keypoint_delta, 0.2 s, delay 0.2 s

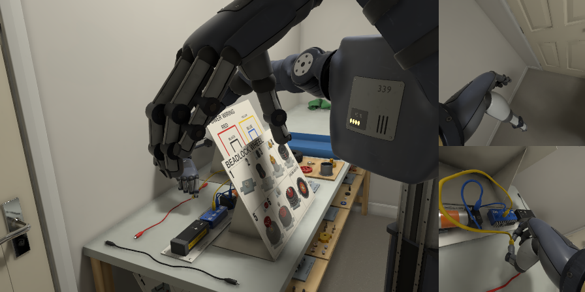R -111 551 1146, 5 99 -14, 25 -14 -96, 1, tips 18 34 106, 19 57 108, 7 45 63, -10 43 56, -22 42 51. L 3 98 311, 0 100 0, 89 0 45, 96, tips 15 12 123, 21 -106 124, 4 -106 125, -13 -107 122, -28 -104 102. Camera 600, -1 31 95, 100 4 0

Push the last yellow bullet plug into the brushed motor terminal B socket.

R512487490567488521565490530t501507497i502492495m500500500r500500500l500500500 L500500500500500500500500499
